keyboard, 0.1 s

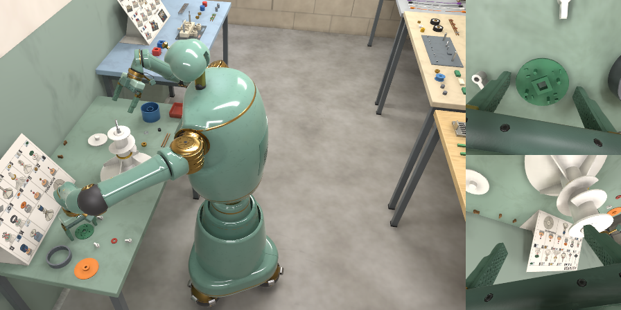R -463 979 1354, -45 78 -44, 70 0 -72, 110. L -580 1259 909, 0 100 0, -71 0 -70, 90. Base. Camera 1992, 0 69 73, 100 0 0

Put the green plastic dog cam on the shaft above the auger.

R> a1 f1 w5
